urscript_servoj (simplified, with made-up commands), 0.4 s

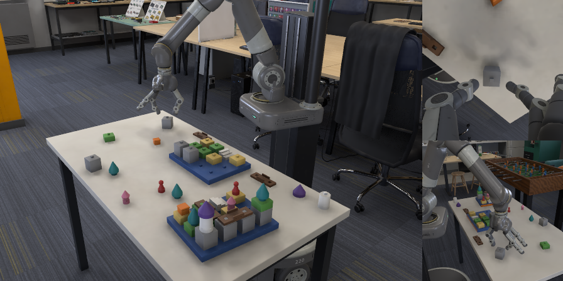R joints 13 19 -16 118 -6 51 -17, 469 -208 85, 0 0 -100, 87 -49 0, 57, tips 0 -41 176, 30 124 157, 0 39 178, -30 123 158. Torso joints 630. Base. Camera 854 1399 684, -32 -85 -42, -94 35 0
servoj([0.2305, 0.3303, -0.2708, 2.0641, -0.1077, 0.8839, -0.2958])
rq_move(159)
set_thumb([0.000, -0.041, 0.176])
set_index([0.030, 0.124, 0.157])
set_middle([0.000, 0.039, 0.178])
set_ring([-0.030, 0.123, 0.158])
set_torso([0.630])
set_base([0.000, 0.000, 0.0000])

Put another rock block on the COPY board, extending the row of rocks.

servoj([0.2396, 0.3729, -0.2594, 2.0859, -0.0670, 0.8088, -0.2892])
rq_move(158)
set_thumb([0.000, -0.042, 0.176])
set_index([0.030, 0.123, 0.158])
set_middle([0.000, 0.040, 0.178])
set_ring([-0.030, 0.126, 0.157])
